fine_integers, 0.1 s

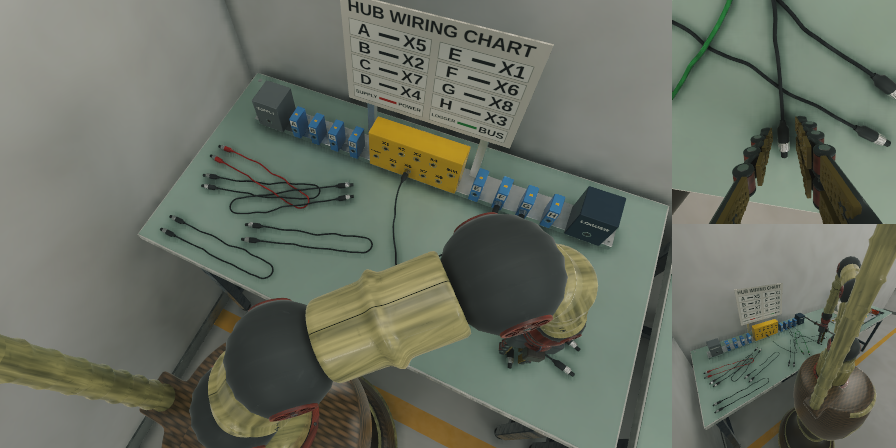R 385 -385 882, -1 0 -100, 24 -97 0, 28. Base. Camera 77 -202 1923, 37 27 -89, 44 -89 -9
38461,-38506,88246,-31158,-3761,178,2813,0,0,0

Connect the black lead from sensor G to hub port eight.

38456,-38520,87256,-31178,-3756,69,2814,18,-3,4
